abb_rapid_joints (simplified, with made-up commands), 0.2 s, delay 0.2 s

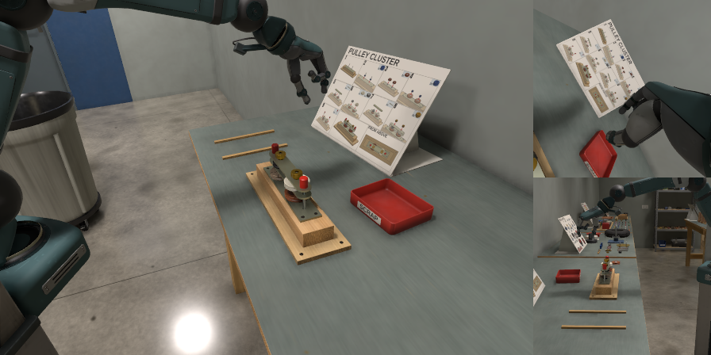R joints 54 22 83 27 -19, 451 -537 262, -3 -28 -96, 76 -62 16, 25, tips 15 18 124, 15 73 125, 6 44 74. Torso joints 580. Base. Camera -321 -594 505, 84 20 -51, 19 -98 -7
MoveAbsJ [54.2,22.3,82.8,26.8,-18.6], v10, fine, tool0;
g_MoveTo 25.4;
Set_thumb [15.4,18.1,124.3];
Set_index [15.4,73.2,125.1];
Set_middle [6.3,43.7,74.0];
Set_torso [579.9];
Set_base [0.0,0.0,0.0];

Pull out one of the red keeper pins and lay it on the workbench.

MoveAbsJ [55.6,16.2,94.2,28.0,-7.7], v300, fine, tool0;
g_MoveTo 24.7;
Set_thumb [14.8,18.8,124.7];
Set_index [14.7,73.9,125.5];
Set_middle [6.1,43.6,74.6];
Set_base [0.1,0.0,0.0];
